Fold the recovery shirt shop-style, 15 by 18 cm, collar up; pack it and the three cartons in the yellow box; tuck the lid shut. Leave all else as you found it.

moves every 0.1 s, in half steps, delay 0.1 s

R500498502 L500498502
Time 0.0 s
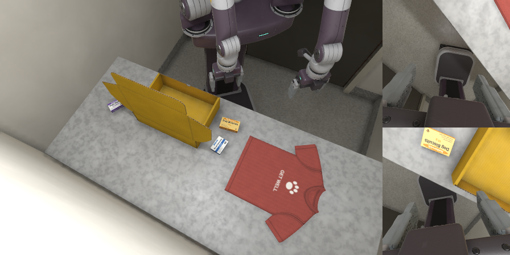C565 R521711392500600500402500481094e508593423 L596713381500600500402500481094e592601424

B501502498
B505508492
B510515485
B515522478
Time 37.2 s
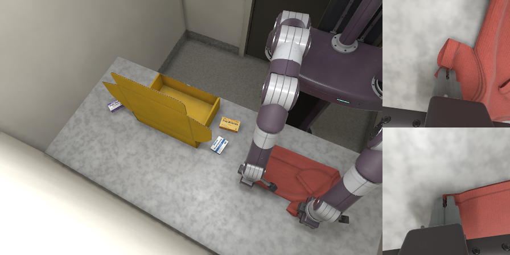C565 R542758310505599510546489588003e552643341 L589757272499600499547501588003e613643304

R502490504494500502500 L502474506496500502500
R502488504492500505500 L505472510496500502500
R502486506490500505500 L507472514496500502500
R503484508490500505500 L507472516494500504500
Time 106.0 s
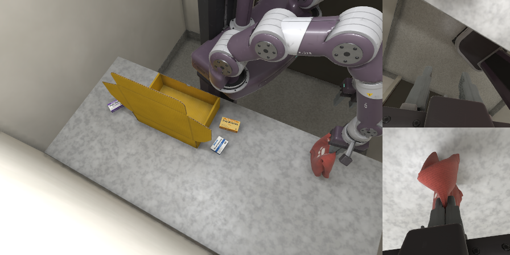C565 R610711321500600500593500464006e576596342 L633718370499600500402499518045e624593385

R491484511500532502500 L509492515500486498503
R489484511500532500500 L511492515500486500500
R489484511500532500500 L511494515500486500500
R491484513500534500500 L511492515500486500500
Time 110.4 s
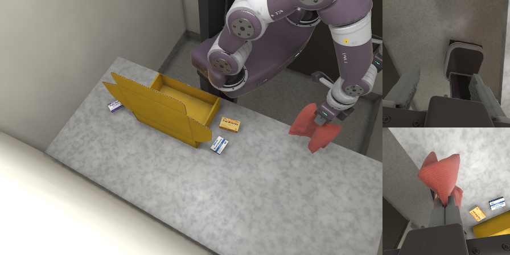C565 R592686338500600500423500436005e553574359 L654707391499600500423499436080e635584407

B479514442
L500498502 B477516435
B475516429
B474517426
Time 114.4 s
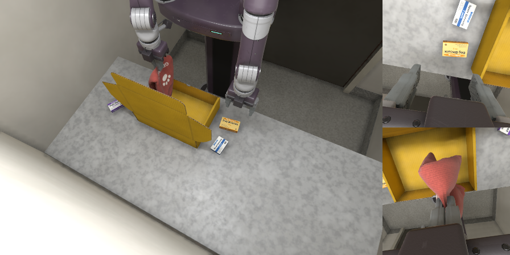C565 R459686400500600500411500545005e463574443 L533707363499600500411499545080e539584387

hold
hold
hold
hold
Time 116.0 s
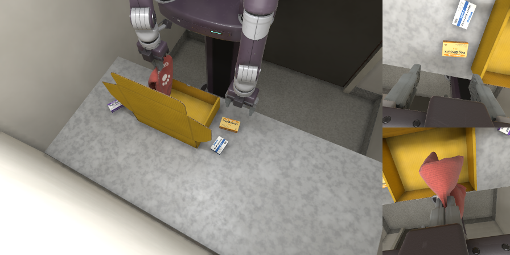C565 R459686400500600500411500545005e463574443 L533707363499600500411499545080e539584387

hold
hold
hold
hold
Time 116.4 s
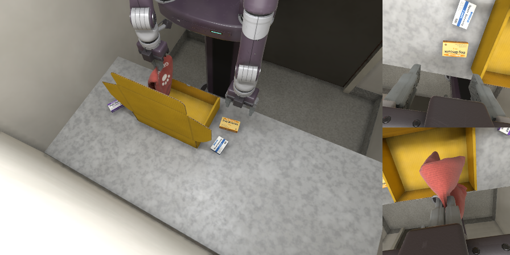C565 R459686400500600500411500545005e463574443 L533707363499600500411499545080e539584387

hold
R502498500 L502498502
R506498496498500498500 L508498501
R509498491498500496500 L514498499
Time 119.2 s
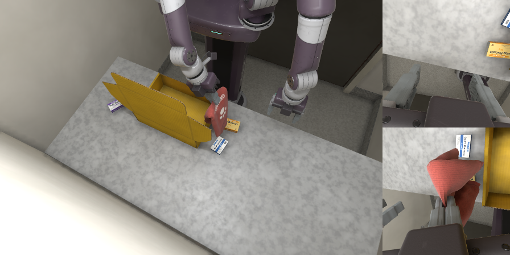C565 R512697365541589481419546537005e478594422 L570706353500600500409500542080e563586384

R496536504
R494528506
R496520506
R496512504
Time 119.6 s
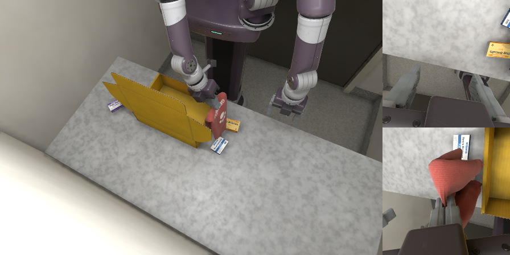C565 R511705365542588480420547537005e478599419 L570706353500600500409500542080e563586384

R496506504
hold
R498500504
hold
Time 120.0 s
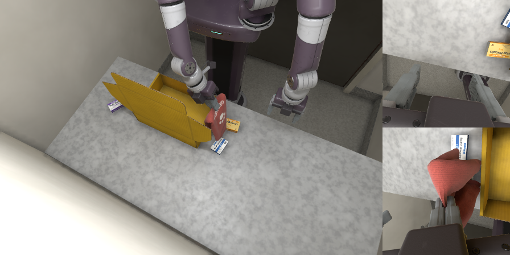C565 R511707365542588480420547537005e478601418 L570706353500600500409500542080e563586384

hold
hold
hold
hold
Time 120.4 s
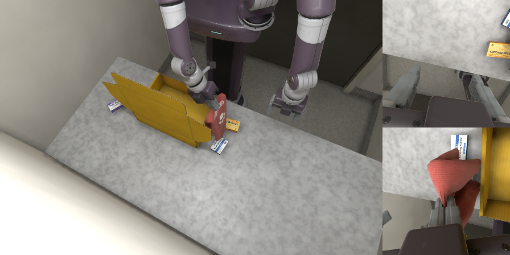C565 R511707365542588480420547537005e478601418 L570706353500600500409500542080e563586384

R496498504
L496498504
hold
L498496502
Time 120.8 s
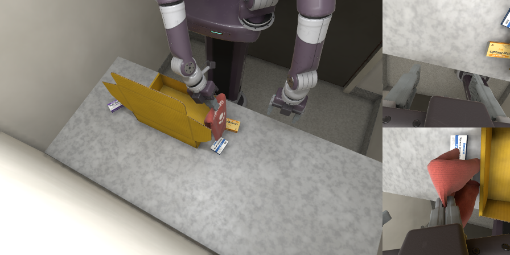C565 R511707365542588480420547537005e478601418 L570706353500600500409500542080e563586384

hold
L500498502
hold
hold
hold
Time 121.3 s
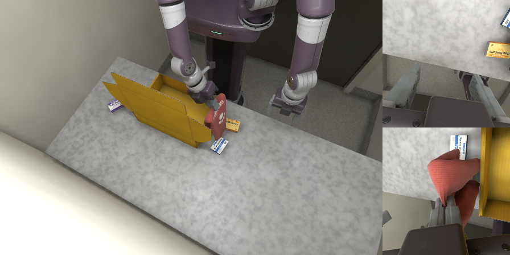C565 R511707365542588480420547537005e478601418 L570706353500600500409500542080e563586384

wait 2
R498500504
R496502506498500498500
R492506507498502496500
R487510509498502494500
R485514509495502492500
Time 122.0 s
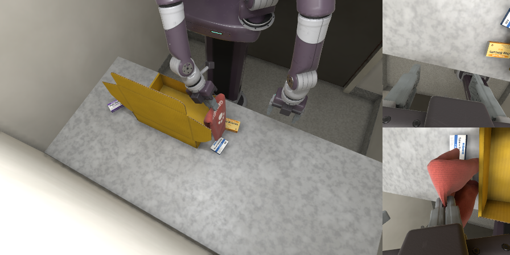C565 R510709366544587479421549537005e477601418 L570706353500600500409500542080e563586384

R483516511495504492500
R481516511495504492500
R479516514495504492500
R481516513495502492500
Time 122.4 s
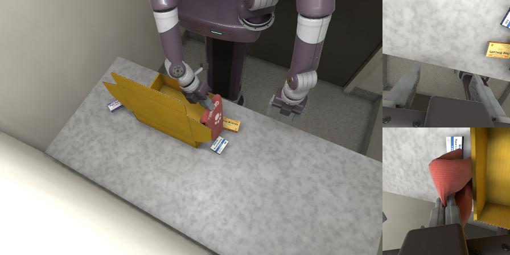C565 R506713368548584475425554537005e474605419 L570706353500600500409500542080e563586384

R481516511495502490500
R481516511497504490500
R479516512495504492500
R477516514496502494500
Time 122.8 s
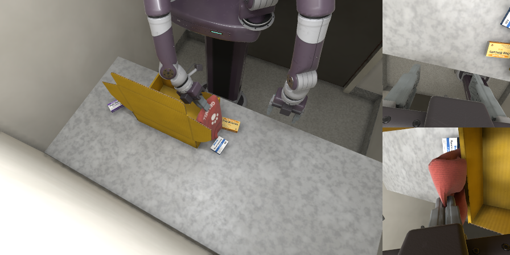C565 R502717370553580472430560537005e470609419 L570706353500600500409500542080e563586384

R479516514498500494500
R479516514498500494500
R479518514496500494500
R479518514496500494500e479520491 Le500500500
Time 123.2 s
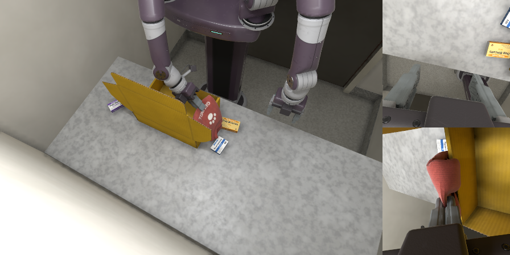C565 R497721372557577469432564536005e465613419 L570706353500600500409500542080e563586384

R479518516498500494500
R479516514498500494500
R479514514498500494500
R479514514496500494500
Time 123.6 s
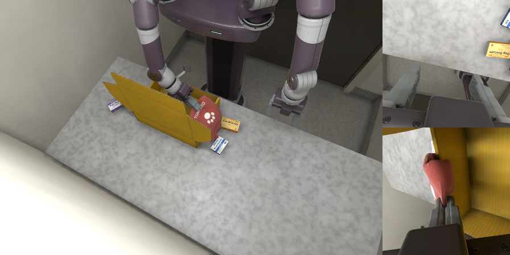C565 R493725375560573468435568535005e460617418 L570706353500600500409500542080e563586384

R479516514496502494500
R479516514
R477516512
R479518514
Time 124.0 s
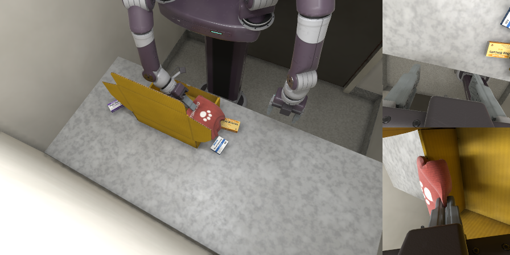C565 R488728377562571466438571533005e456622418 L570706353500600500409500542080e563586384

R479520516
R479518516
R479518516
R481514513
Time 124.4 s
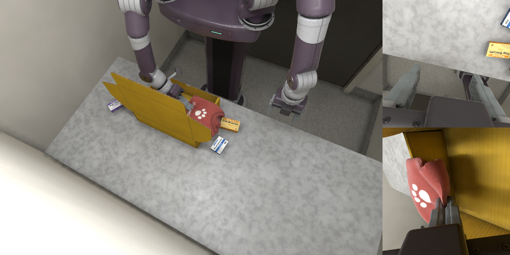C565 R483733380562571466438571533005e452625418 L570706353500600500409500542080e563586384

R485512511
R490508507
R494504504
hold
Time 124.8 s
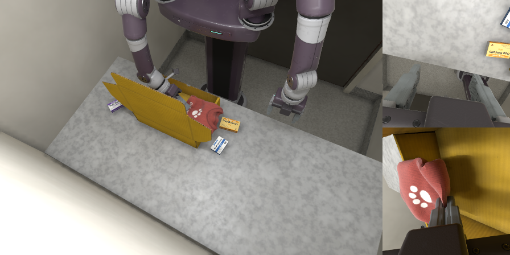C565 R481736381562571466438571533005e449628418 L570706353500600500409500542080e563586384

R498498502
hold
hold
hold
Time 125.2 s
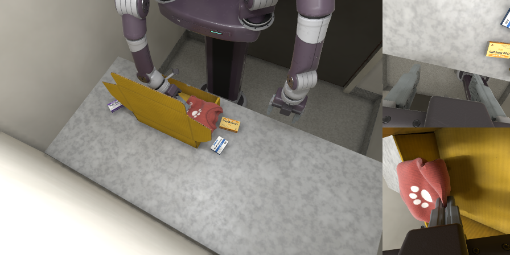C565 R481736381562571466438571534005e449628419 L570706353500600500409500542080e563586384

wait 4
R496500504
R494504506
R490508507502500502500
R489510509
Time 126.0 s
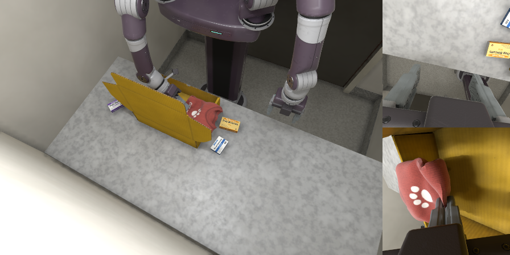C565 R480736381562571466438571534005e448629419 L570706353500600500409500542080e563586384

R489514509502498504500
R487514509
R485514509500500504500
R485514509500502504500
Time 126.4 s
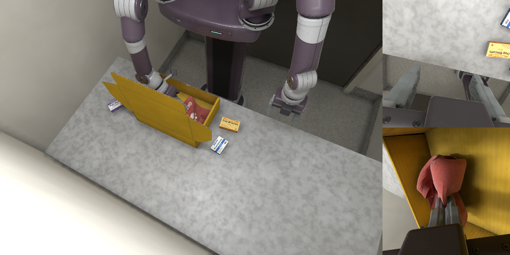C565 R477739383561573468436569534005e447630418 L570706353500600500409500542080e563586384

R485514509502502504500
R485514511502500504500
R485514511502500504500
R485514511502500506500
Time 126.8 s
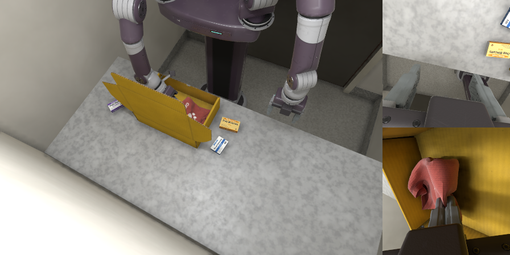C565 R474743384558575468434566536005e445633419 L570706353500600500409500542080e563586384

R485516509503500508500
R485516509505500508500
R485514509505500508500
R485514511505500508500
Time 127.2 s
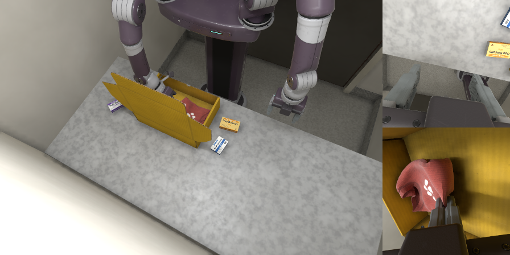C565 R471747386555578470431562537005e444634419 L570706353500600500409500542080e563586384

R485514511505500508500
R483514511503500508500
R485512511503500508500
R485510511505500508500
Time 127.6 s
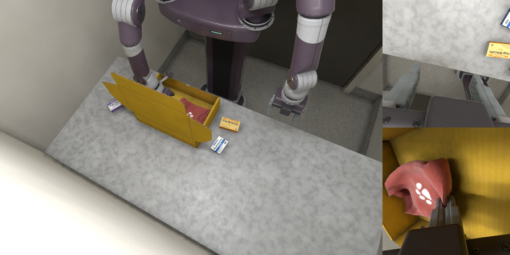C565 R468750388550582473428557539005e443635419 L570706353500600500409500542080e563586384

R489506509502500506500
R492504507502500504500
hold
hold
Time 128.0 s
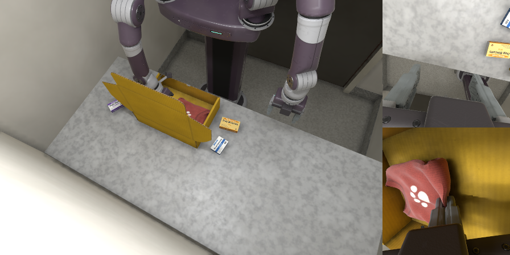C565 R465752389547585475425553540005e443636419 L570706353500600500409500542080e563586384

R498498502500500502500
R494498504500500504500
R492500507502500506500
R492500507505500508500
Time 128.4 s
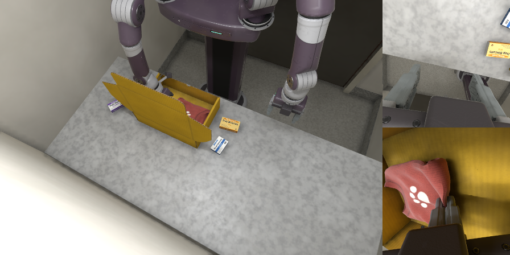C565 R465752389545586475424552540005e443635419 L570706353500600500409500542080e563586384

R494500504504500506500
R496500504502500504515
R496498506500500504507
R494496506500500504500
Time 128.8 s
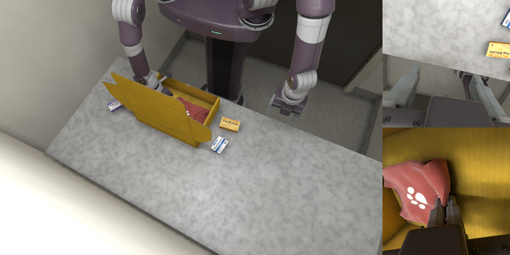C565 R463752390542588478422547542020e444634418 L570706353500600500409500542080e563586384

R494496506502500504510
R494496504502500502520
R496496502502500502500
R496496504
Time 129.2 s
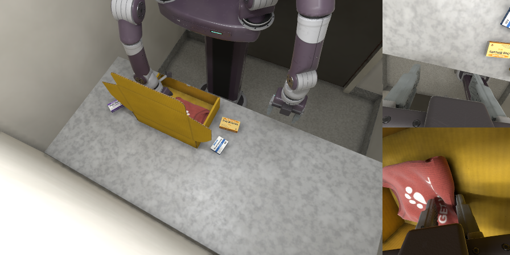C565 R462752391540589479421545542032e444633418 L570706353500600500409500542080e563586384

R494494504500500502500
R492492507500500504500
R488486507502500504500
R487480509502500504504
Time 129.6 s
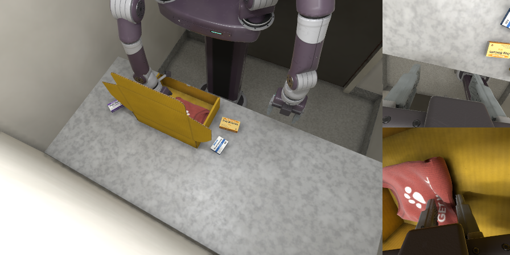C565 R461751391538590479420543543032e444631419 L570706353500600500409500542080e563586384

R483474511503500508500
R479468514505500510500
R479460512505500508500
R481456511505500508503
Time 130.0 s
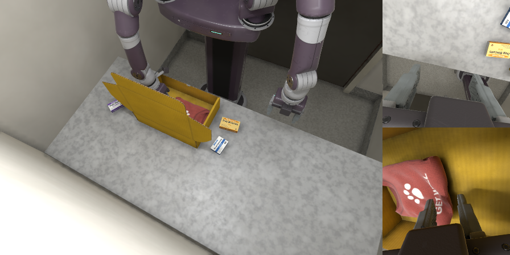C565 R457745393533593481418538544036e444625420 L570706353500600500409500542080e563586384

R481454513505500508500
R481454515505500508500
R485452513505500508500
R489452509507500508506
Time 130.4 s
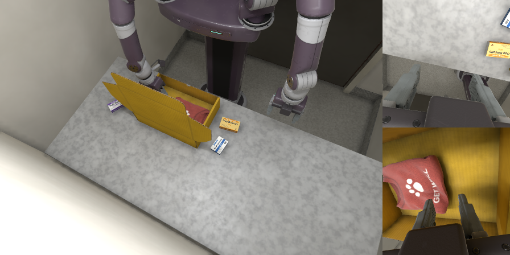C565 R453736396527595484416532545039e443614422 L570706353500600500409500542080e563586384

R494452506507500510500
R500454506507498512506
R503454508507498514500
R505456510509500513505
